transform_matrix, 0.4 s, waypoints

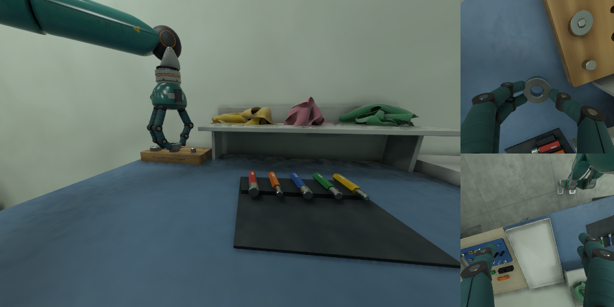R 332 -464 1255, 0 0 -100, 0 100 0, 126, tips 0 -75 146, 12 74 147, -12 74 147. L 505 349 939, -1 0 -100, 97 -24 0, 34, tips 0 27 145, 12 -26 147, -12 -23 146. Base. Head 24 14. Camera 188 38 1012, 88 40 -25, 41 -91 0
right matrix: -1.000 0.000 0.001 0.332 0.000 1.000 0.000 -0.464 -0.001 0.000 -1.000 1.255; gripper: 0.126; thumb: 0.000 -0.075 0.146; index: 0.012 0.074 0.147; middle: -0.012 0.074 0.147
left matrix: 0.245 0.970 -0.005 0.505 0.970 -0.245 -0.001 0.349 -0.002 -0.005 -1.000 0.939; gripper: 0.034; thumb: 0.000 0.027 0.145; index: 0.012 -0.026 0.147; middle: -0.012 -0.023 0.146
base: 0.000 0.000 0.000
head: 0.420 0.248

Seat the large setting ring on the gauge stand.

left matrix: 0.167 0.986 -0.001 0.577 0.986 -0.167 -0.002 0.361 -0.002 0.000 -1.000 0.937; gripper: 0.019; thumb: 0.000 0.006 0.138; index: 0.012 -0.008 0.141; middle: -0.012 -0.008 0.142
